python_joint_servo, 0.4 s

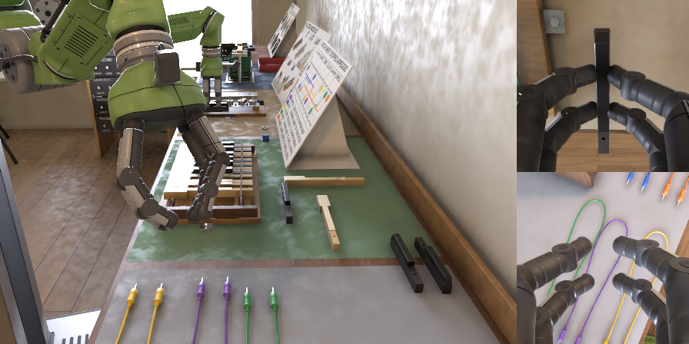R joints 61 -27 89 58 135 109 -108, 287 -651 261, 9 -52 -85, -99 -17 0, 17, tips 19 -16 147, 18 16 146, -18 16 146, -18 -16 147. L joints 22 -2 65 31 141 116 -166, 512 374 71, 0 0 -100, -26 -97 0, 4, tips 19 9 146, 18 -11 146, -18 -9 146, -18 11 145. Torso joints 762. Base. Camera 250 -1051 486, 25 87 -42, 96 -28 0
right.servo_j([1.058, -0.478, 1.560, 1.017, 2.352, 1.905, -1.888])
right.gripper.move(0.017)
right.move_thumb(0.019, -0.016, 0.147)
right.move_index(0.018, 0.016, 0.146)
right.move_middle(-0.018, 0.016, 0.146)
right.move_ring(-0.018, -0.016, 0.147)
left.servo_j([0.389, -0.042, 1.139, 0.550, 2.464, 2.023, -2.893])
left.gripper.move(0.004)
left.move_thumb(0.019, 0.009, 0.146)
left.move_index(0.018, -0.011, 0.146)
left.move_middle(-0.018, -0.009, 0.146)
left.move_ring(-0.018, 0.011, 0.145)
torso.move(0.762)
base.move(0.000, 0.000, 0.000)

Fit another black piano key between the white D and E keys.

right.servo_j([1.058, -0.478, 1.559, 1.017, 2.353, 1.904, -1.888])
right.move_thumb(0.019, -0.017, 0.147)
right.move_index(0.018, 0.016, 0.147)
right.move_ring(-0.018, -0.016, 0.146)
left.servo_j([0.300, -0.189, 1.298, 0.662, 2.357, 2.208, -2.632])
left.gripper.move(0.000)
left.move_thumb(0.018, -0.020, 0.128)
left.move_index(0.018, 0.031, 0.116)
left.move_middle(-0.018, 0.031, 0.115)
left.move_ring(-0.018, -0.028, 0.118)
